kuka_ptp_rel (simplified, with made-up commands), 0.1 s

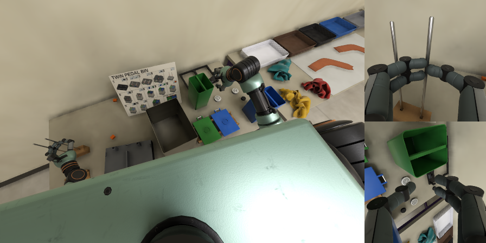R joints 3 33 124 27 -87 18, 520 -330 311, 57 -1 -82, 82 0 57, 32, tips 0 -25 146, 12 24 147, -12 24 146. L joints -28 36 88 81 38 53, 443 557 204, 89 45 -2, 45 -89 1, 0, tips 0 11 130, 12 -6 130, -12 -7 131. Torso joints 843. Base. Camera 110 -16 822, 40 -11 -91, -27 -96 0

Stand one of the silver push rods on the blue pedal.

R: GRIP(31.9)
L: PTP_REL {A1 0.00, A2 0.05, A3 -0.01, A4 0.04, A5 0.00, A6 0.02}
L: GRIP(0.0)
SET_torso({t1 1.2})
